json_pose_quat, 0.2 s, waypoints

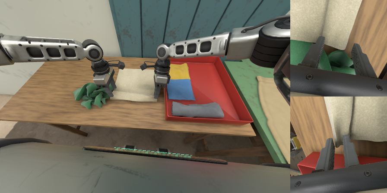R 388 -27 846, -42 8 -90, 91 5 -42, 17. L 389 202 857, -13 -10 -99, -99 -2 14, 50. Base. Head 5 58. Camera 109 6 1269, 53 5 -85, 9 -100 0
{"right": {"position": [0.388, -0.027, 0.846], "rotation": [0.185, -0.677, -0.702, 0.119], "gripper": 0.017}, "left": {"position": [0.389, 0.202, 0.857], "rotation": [0.084, 0.715, -0.694, -0.013], "gripper": 0.050}, "base": [0.000, 0.000, 0.000], "head": [0.088, 1.011]}

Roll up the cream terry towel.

{"right": {"rotation": [0.184, -0.678, -0.702, 0.120]}, "left": {"position": [0.383, 0.203, 0.852], "rotation": [0.034, 0.717, -0.695, 0.037], "gripper": 0.055}}
